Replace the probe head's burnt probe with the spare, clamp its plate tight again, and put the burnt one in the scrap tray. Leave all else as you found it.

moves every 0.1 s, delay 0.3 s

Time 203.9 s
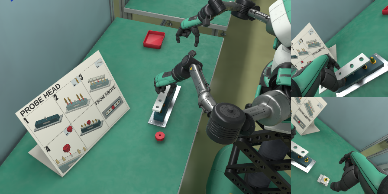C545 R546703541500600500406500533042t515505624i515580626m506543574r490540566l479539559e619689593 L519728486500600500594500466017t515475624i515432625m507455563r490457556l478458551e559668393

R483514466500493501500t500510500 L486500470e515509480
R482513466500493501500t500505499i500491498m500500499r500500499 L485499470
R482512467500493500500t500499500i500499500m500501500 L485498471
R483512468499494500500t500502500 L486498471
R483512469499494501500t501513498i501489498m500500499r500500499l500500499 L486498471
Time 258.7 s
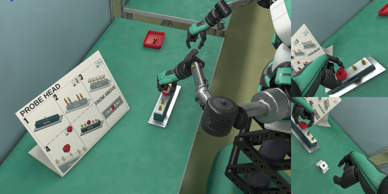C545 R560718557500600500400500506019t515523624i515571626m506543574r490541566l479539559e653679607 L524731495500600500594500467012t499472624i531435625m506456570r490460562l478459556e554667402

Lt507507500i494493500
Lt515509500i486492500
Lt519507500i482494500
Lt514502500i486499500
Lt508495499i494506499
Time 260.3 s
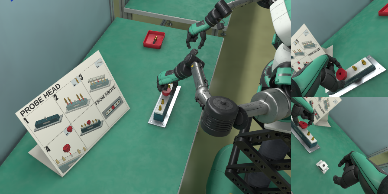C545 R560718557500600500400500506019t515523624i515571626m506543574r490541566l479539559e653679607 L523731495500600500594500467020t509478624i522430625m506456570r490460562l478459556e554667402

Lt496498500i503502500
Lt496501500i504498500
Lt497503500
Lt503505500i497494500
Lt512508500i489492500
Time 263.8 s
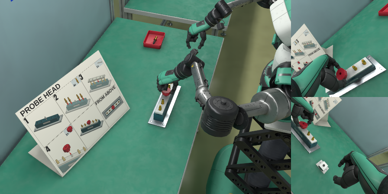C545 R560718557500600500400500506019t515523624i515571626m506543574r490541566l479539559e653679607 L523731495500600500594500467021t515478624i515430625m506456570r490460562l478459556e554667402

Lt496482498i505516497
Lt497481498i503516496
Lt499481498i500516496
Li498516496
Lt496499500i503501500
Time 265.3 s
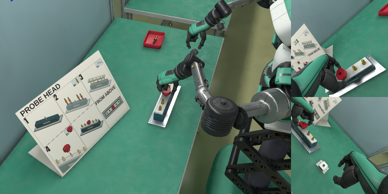C545 R560718557500600500400500506019t515523624i515571626m506543574r490541566l479539559e653679607 L523731495500600500594500467025t516481624i515427625m506456570r490460562l478459556e554667402

hold
Lt495486497i504515496
Lt495485497i505515496
Lt495484497i506516496
Lt495482498i505516496
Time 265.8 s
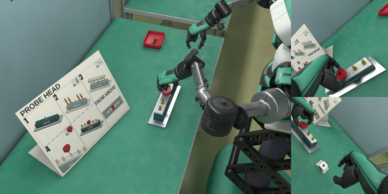C545 R560718557500600500400500506019t515523624i515571626m506543574r490541566l479539559e653679607 L524731495500600500594500467021t514478624i516429626m506456570r490460562l478459556e554667402

Lt497481498i504517496
Lt498481498i502517496
Lt501482498i499517496
Lt496498500i503503500
Lt496501500i504499500
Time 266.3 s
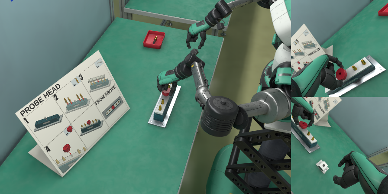C545 R560718557500600500400500506019t515523624i515571626m506543574r490541566l479539559e653679607 L524731495500600500594500467015t502474624i529433625m506456570r490460562l478459556e554667402

Lt496502500i503498500
Lt501505500i498495500
Lt510508500i490492500
Lt518509500i484492500
Lt518506500i483495500
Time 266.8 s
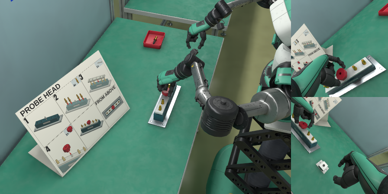C545 R560718557500600500400500506019t515523624i515571626m506543574r490541566l479539559e653679607 L523731495500600500594500467014t495474624i535434625m506456570r490460562l478459556e554667402

L500500500t512500499i490501499
Lt505491499i496509499
Lt501485498i501515498
Lt497485498i502515498
Li502514497
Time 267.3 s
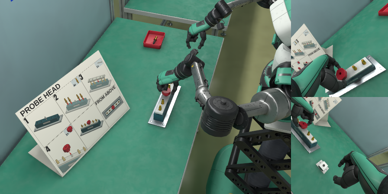C545 R560718557500600500400500506019t515523624i515571626m506543574r490541566l479539559e653679607 L523731495500600500594500467025t517481624i515427625m506456570r490460562l478459556e554667402

Lt496486497i503514496
Lt496485497i505515496
Lt495484497i506515496
Lt495483497i506516496
Lt495482497i504517496
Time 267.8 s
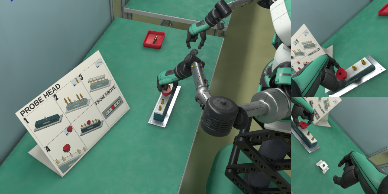C545 R560718557500600500400500506019t515523624i515571626m506543574r490541566l479539559e653679607 L523731495500600500594500467021t514478625i516429625m506456570r490460562l478459556e554667402

Lt497481498i503517496
Lt499481498i500517496
Lt495495500i503504500
Lt496499500i503500500
Lt496501500i504498500
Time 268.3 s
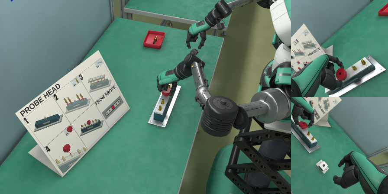C545 R560718557500600500400500506019t515523624i515571626m506543574r490541566l479539559e653679607 L524731495500600500594500467013t500473624i531435625m506456570r490460562l478459556e554667402

Lt499502500i501497500
Lt506506500i494494500
Lt515508500i486492500
Lt519507500i482494500
Lt514503500i486498500
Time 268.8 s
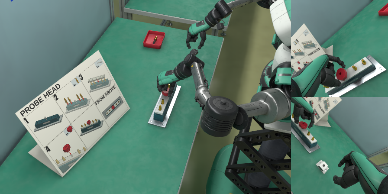C545 R560718557500600500400500506019t515523624i515571626m506543574r490541566l479539559e653679607 L523731495500600500594500467015t496475625i534433625m506456570r490460562l478459556e554667402

Lt507495499i494506499
Lt503488498i500513498
Lt501485497i502515497
Lt497486497i502514497
Li503514497
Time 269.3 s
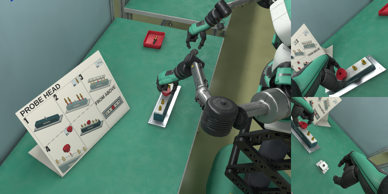C545 R560718557500600500400500506019t515523624i515571626m506543574r490541566l479539559e653679607 L523731495500600500594500467022t516479624i515429625m506456570r490460562l478459556e554667402

Lt495486497i504514497
Lt495485498i505515497
Lt495484498i506515497
Lt495482498i505516496
Lt497481498i503517496
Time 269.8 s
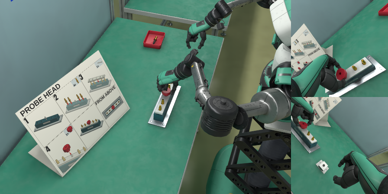C545 R560718557500600500400500506019t515523624i515571626m506543574r490541566l479539559e653679607 L523731495500600500594500467020t511478624i519430625m506456570r490460562l478459556e554667402

Lt499481498i501517496
hold
Lt496498500i503502500
Lt496502500i504498500
Li503497500
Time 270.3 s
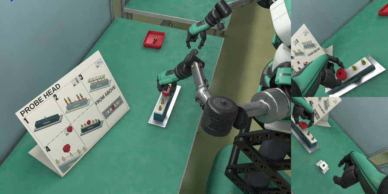C545 R560718557500600500400500506019t515523624i515571626m506543574r490541566l479539559e653679607 L524731495500600500594500467012t500472625i531435625m506456570r490460562l478459556e554667402

Lt503505500i497494500
Lt512508500i489492500
Lt518509500i482493500
Lt517506500i484496500
Lt510498499i491503499
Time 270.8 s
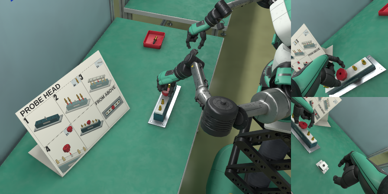C545 R560718557500600500400500506019t515523624i515571626m506543574r490541566l479539559e653679607 L523731495500600500594500467020t501477625i530429626m506456570r490460562l478459556e554667402

Lt504490498i498510498
Lt501485497i501515497
Lt497486498i502515498
hold
Lt496486497i504514497
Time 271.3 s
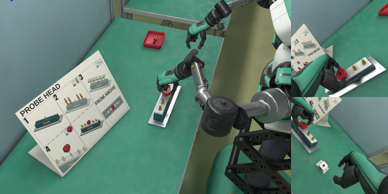C545 R560718557500600500400500506019t515523624i515571626m506543574r490541566l479539559e653679607 L523731495500600500594500467022t517479624i515429625m506456570r490460562l478459556e554667402

Lt495485497i505515496
Lt495484497i506515496
Lt495483497i506516496
Lt496481498i504516496
Lt498481498i502517496
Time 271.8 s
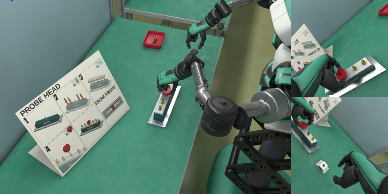C545 R560718557500600500400500506019t515523624i515571626m506543574r490541566l479539559e653679607 L523731495500600500594500467020t511478624i519430626m506456570r490460562l478459556e554667402

Lt500482498
Lt496497500i504503500
Lt496500500i504500500
Lt496502500i504498500
Lt500504500i500496500
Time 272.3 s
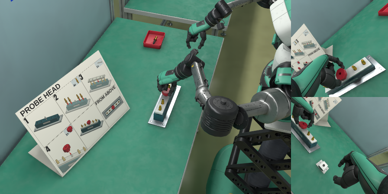C545 R560718557500600500400500506019t515523624i515571626m506543574r490541566l479539559e653679607 L524731495500600500594500467012t499472624i531435625m506456570r490460562l478459556e554667402

Lt508507500i492493500
Lt516508500i484492500
Lt519507500i482494500
Lt513501500i488500500
Lt506493499i496507499
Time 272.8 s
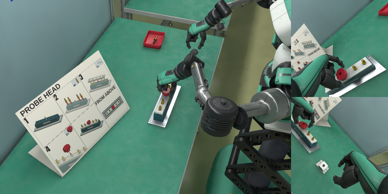C545 R560718557500600500400500506019t515523624i515571626m506543574r490541566l479539559e653679607 L523731495500600500594500467020t501478625i529429626m506456570r490460562l478459556e554667402

Lt502486498i501514498
Lt501485497i502515497
Lt497486497
Lt496486497i503514497
Lt495485497i504515496
Lt495485497i506515496
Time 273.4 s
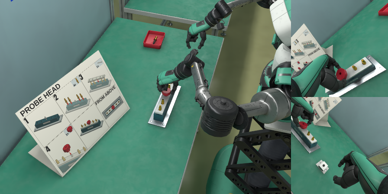C545 R560718557500600500400500506019t515523624i515571626m506543574r490541566l479539559e653679607 L523731495500600500594500467021t517479624i515429625m506456570r490460562l478459556e554667402

Lt495483497i506516496
Lt495482498i505516496
Lt497481498i503517496
Lt499481498i500517496
Lt502482498i498516496
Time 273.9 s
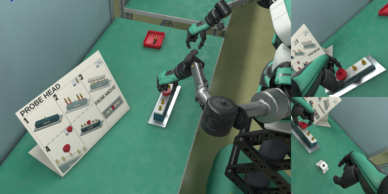C545 R560718557500600500400500506019t515523624i515571626m506543574r490541566l479539559e653679607 L523731495500600500594500467019t507477624i524431625m506456570r490460562l478459556e554667402

Lt496498500i503501500
Lt495501500i504498500
Lt497503500i502497500
Lt504506500i495494500
Lt514508500i487492500
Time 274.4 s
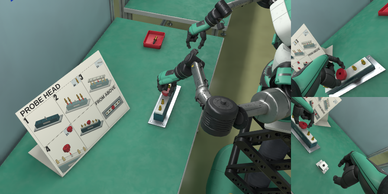C545 R560718557500600500400500506019t515523624i515571626m506543574r490541566l479539559e653679607 L524731495500600500594500467012t498472624i533436625m506456570r490460562l478459556e554667402

Lt519508500i482493500
Lt516503499i486497500
Lt509497499i493504500
Lt503489499i499511499
Lt501485498i501515498
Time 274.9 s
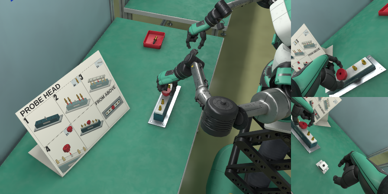C545 R560718557500600500400500506019t515523624i515571626m506543574r490541566l479539559e653679607 L523731495500600500594500467026t512482625i519426625m506456570r490460562l478459556e554667402

L500500500t497486498i502514497
hold
Lt496486497i504514496
Lt495485497i505515496
Lt494484497i506515496
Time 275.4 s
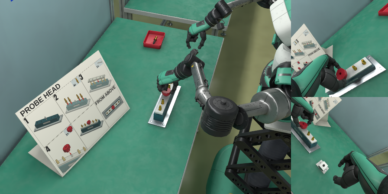C545 R560718557500600500400500506019t515523624i515571626m506543574r490541566l479539559e653679607 L523731495500600500594500467021t516478625i515430626m506456570r490460562l478459556e554667402

Lt495483497i505516496
Lt496481498i503516496
Lt498481498i501517496
Li499516497
Lt496497500i504503500
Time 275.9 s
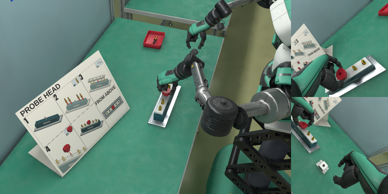C545 R560718557500600500400500506019t515523624i515571626m506543574r490541566l479539559e653679607 L523731495500600500594500467018t507477624i525432625m506456570r490460562l478459556e554667402

Lt495500500i504499500
Lt496502500i504498500
Lt502504500i499495500
Lt510508500i490492500
Lt517508500i483492500
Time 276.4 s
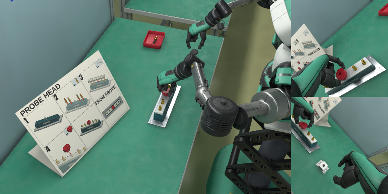C545 R560718557500600500400500506019t515523624i515571626m506543574r490541566l479539559e653679607 L523731495500600500594500467013t496473624i534435626m506456570r490460562l478459556e554667402

Lt518506500i483495500
Lt512500499i490501499
Lt505492499i497509499
Lt501486498i501515498
Lt497485498i502515498
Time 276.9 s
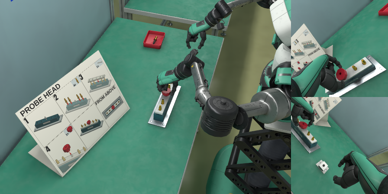C545 R560718557500600500400500506019t515523624i515571626m506543574r490541566l479539559e653679607 L523731495500600500594500467026t512481625i518426626m506456570r490460562l478459556e554667402

Li502514497
Lt496486497i503514496
Lt496485497i505515496
Lt495484497i506515496
Lt495483497i505516496
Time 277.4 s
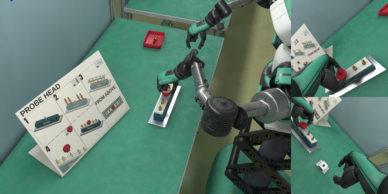C545 R560718557500600500400500506019t515523624i515571626m506543574r490541566l479539559e653679607 L523731495500600500594500467021t515479625i515429626m506456570r490460562l478459556e554667402

Lt496482498i504516496
Lt498481498i502517496
Lt500481498i500517496
Lt496496500i504503500
Lt496499500i503500500
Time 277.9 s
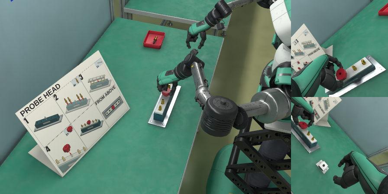C545 R560718557500600500400500506019t515523624i515571626m506543574r490541566l479539559e653679607 L523731495500600500594500467017t504476624i526432625m506456570r490460562l478459556e554667402

Lt496502500i504498500
Lt499503500i501497500
Lt506507500i494493500
L501500500t515508500i486492500
Lt519507500i482493500
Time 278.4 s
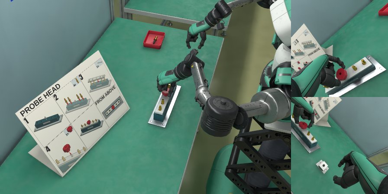C545 R560718557500600500400500506019t515523624i515571626m506543574r490541566l479539559e653679607 L523731495500600500594500467013t496473624i534435625m506456570r490460562l478459556e554667402

Lt514502500i486498500
Lt507495499i493506499
Lt503488498i500513498
Lt501485497i502516497
Lt497486497
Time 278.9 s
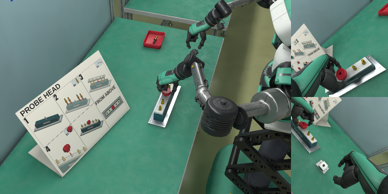C545 R560718557500600500400500506019t515523624i515571626m506543574r490541566l479539559e653679607 L523731495500600500594500467026t515482625i516425626m506456570r490460562l478459556e554667402

Li503514497
Lt496486498i504515497
Lt495485498i506515497
Lt495484497i506516496
Lt495482497i505517496
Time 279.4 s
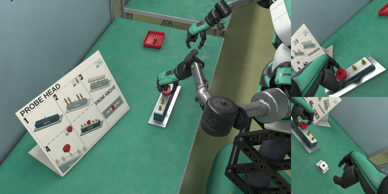C545 R560718557500600500400500506019t515523624i515571626m506543574r490541566l479539559e653679607 L523731495500600500594500467021t514478624i516429625m506456570r490460562l478459556e554667402

Lt496481498i503517496
Lt498481498i501517496
Lt501481498i499517496
Lt497498500i504503500
Lt496502500i504499500
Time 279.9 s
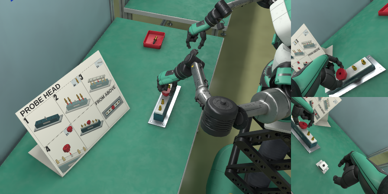C545 R560718557500600500400500506019t515523624i515571626m506543574r490541566l479539559e653679607 L524731495500600500594500467015t501475624i529433626m506456570r490460562l478459556e554667402

Lt497503500i502497500
Lt503505500i497494500
Lt512508500i489492500
Lt518508500i482492500
Lt517506500i484496500
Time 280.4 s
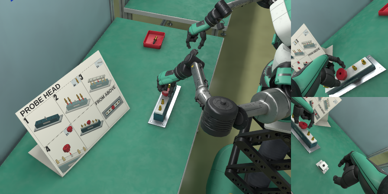C545 R560718557500600500400500506019t515523624i515571626m506543574r490541566l479539559e653679607 L523731495500600500594500467015t495474624i535434625m506456570r490460562l478459556e554667402

Lt510498499i491503499
Lt504490499i498511499
Lt501485498i501515498
Lt498486498i502515497
Lt497487498
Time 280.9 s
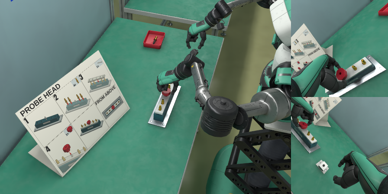C545 R560718557500600500400500506019t515523624i515571626m506543574r490541566l479539559e653679607 L523731495500600500594500467024t517480624i515428625m506456570r490460562l478459556e554667402

Lt496486497i504514496
Lt495485497i505515496
Lt495484497i506515496
Lt495483497i505516496
Lt496482498i504517496
Lt498481498i502517496
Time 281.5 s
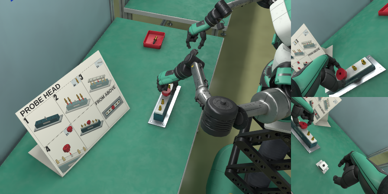C545 R560718557500600500400500506019t515523624i515571626m506543574r490541566l479539559e653679607 L523731495500600500594500467020t512478624i518430625m506456570r490460562l478459556e554667402

Lt500482498i500517496
Lt496497500i503503500
Lt496500500i503500500
Lt496502500i503498500
Lt500504500i500496500
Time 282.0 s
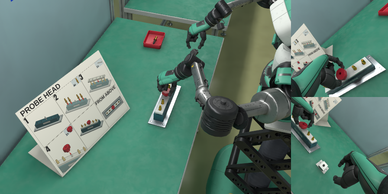C545 R560718557500600500400500506019t515523624i515571626m506543574r490541566l479539559e653679607 L524731495500600500594500467012t500472624i531435625m506456570r490460562l478459556e554667402

Lt508507500i492492500
Lt516508500i484492500
L500500500t519507500i482494500
Lt513501500i488500500
Lt506493499i495507499
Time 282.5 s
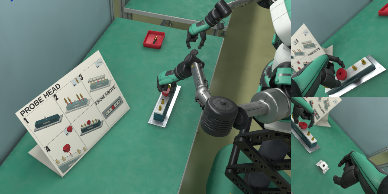C545 R560718557500600500400500506019t515523624i515571626m506543574r490541566l479539559e653679607 L523731495500600500594500467018t498476624i532431625m506456570r490460562l478459556e554667402

Lt502486498i501514498
Lt501485497i502515497
Lt497486497
Lt496486497i503514497
Lt495486498i505514497
